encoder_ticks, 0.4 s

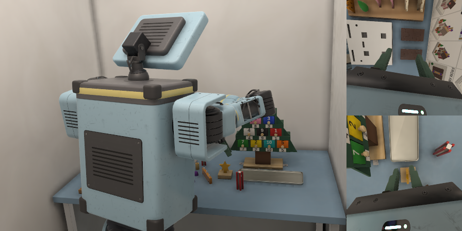R joints 95 12 -105 91 -108 96 -36, 462 -93 117, 20 -40 -90, -90 -44 0, 26. L joints 101 44 -98 122 -91 102 -4, 346 234 192, -5 31 -95, 99 14 -1, 62. Torso joints 517. Base. Camera -931 -794 765, 78 55 -28, 56 -83 -8
3129,2188,853,3081,815,3138,1641,26,3200,2551,934,3441,1008,3212,2000,62,517,0,0,2048

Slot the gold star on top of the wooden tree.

3095,2148,858,3016,829,3146,1710,26,3199,2551,934,3441,1008,3212,2000,62,517,0,0,2048
